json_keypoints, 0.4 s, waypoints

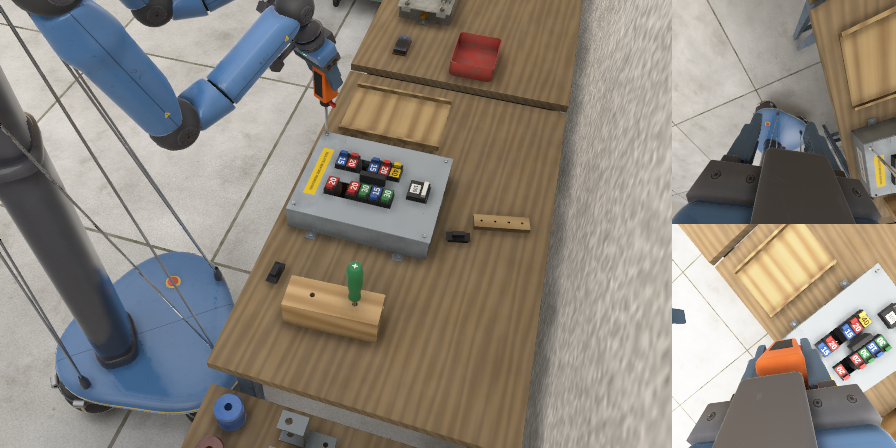R 551 -36 232, 34 13 -93, 37 -93 0, 46. L 554 217 166, 0 0 -100, 29 -96 0, 60. Base. Camera 150 -1089 1102, 23 59 -78, 93 -37 0
{"right": {"points": [510.6, -52.1, 344.0, 539.1, -5.6, 232.1, 563.5, -67.1, 232.4]}, "left": {"points": [553.8, 216.7, 286.3, 565.4, 178.4, 166.3, 542.2, 255.1, 166.3]}, "base": [0.0, 0.0, 0.000]}

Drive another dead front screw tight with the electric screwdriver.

{"right": {"points": [510.6, -50.9, 334.5, 541.0, -10.2, 222.2, 561.3, -62.7, 222.8]}, "left": {"points": [552.8, 216.9, 286.4, 565.4, 178.3, 166.6, 542.1, 255.0, 166.3]}, "base": [-0.1, 0.0, 0.000]}
